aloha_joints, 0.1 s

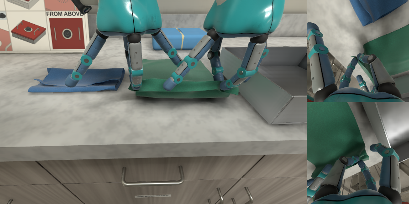R joints 77 41 -70 117 -95 95 76, 360 -116 54, 0 -7 -100, -97 -26 2, 0, tips 0 -5 122, 45 0 123, 0 8 123, -96 0 108. L joints 91 31 -83 108 -88 79 110, 361 32 55, 0 0 -100, 96 27 0, 1, tips 0 6 123, 96 0 109, 0 -8 123, -92 0 113. Torso joints 483. Base. Head 0 39. Camera 162 0 167, 78 0 -63, 0 -100 0
[1.596, 0.540, -1.448, 1.880, -1.542, 1.386, 1.920, 0.01, 0.000, 0.006, 0.123, 0.096, 0.000, 0.109, 0.000, -0.008, 0.123, -0.092, 0.000, 0.113, 1.346, 0.713, -1.230, 2.046, -1.665, 1.652, 1.321, 0.00, 0.000, -0.005, 0.122, 0.045, 0.000, 0.123, 0.000, 0.008, 0.123, -0.096, 0.000, 0.108, 0.483, 0.000, 0.000, 0.000, 0.001, 0.680]

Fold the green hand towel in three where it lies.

[1.601, 0.539, -1.439, 1.802, -1.523, 1.398, 1.842, 0.00, 0.000, 0.002, 0.121, 0.098, 0.000, 0.107, 0.000, -0.004, 0.122, -0.092, 0.000, 0.112, 1.360, 0.712, -1.222, 1.972, -1.654, 1.653, 1.251, 0.00, 0.000, -0.002, 0.121, 0.045, 0.000, 0.124, 0.000, 0.003, 0.120, -0.098, 0.000, 0.107, 0.483, 0.000, 0.000, -0.001, 0.002, 0.680]
